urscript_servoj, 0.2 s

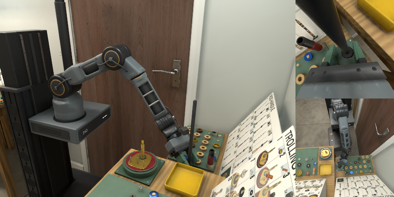R joints -2 56 92 -119 34 -35, 680 -68 45, 69 -46 -56, -55 -83 1, 43. Torso joints 430. Base. Camera 760 -743 567, -33 87 -37, 93 36 1
servoj([-0.0385, 0.9703, 1.6010, -2.0688, 0.5889, -0.6164])
rq_move(138)
set_torso([0.430])
set_base([0.000, 0.000, 0.0000])

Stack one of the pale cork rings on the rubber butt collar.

servoj([-0.0345, 0.9681, 1.5992, -2.0686, 0.5853, -0.6188])
set_base([0.000, 0.000, -0.0005])
